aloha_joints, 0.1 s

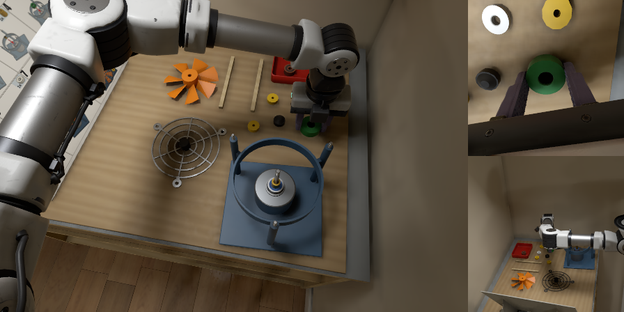R joints 1 91 105 88 89 75 -83, 637 -390 27, 0 0 -100, -11 -99 0, 46. Torso joints 669. Base. Camera 274 -255 605, 44 7 -90, 2 -100 -6
[0.025, 1.584, 1.839, 1.542, 1.547, 1.305, -1.452, 0.42, 0.669, 0.000, 0.000, 0.000]

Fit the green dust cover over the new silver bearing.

[0.008, 1.639, 1.792, 1.582, 1.501, 1.350, -1.464, 0.33, 0.669, 0.000, 0.000, 0.000]
